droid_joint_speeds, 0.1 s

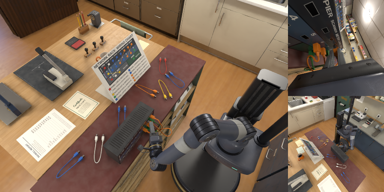R joints 35 57 85 100 -97 53, 286 -425 989, -73 -68 0, -1 0 100, 13. Torso joints 494. Base. Camera 735 -166 2005, -48 -33 -82, -57 82 0

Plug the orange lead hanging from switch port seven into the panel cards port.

[0.02, 0.01, -0.02, -0.02, 0.01, -0.02, 1.00, 0.000, 0.000, 0.000, 0.00]
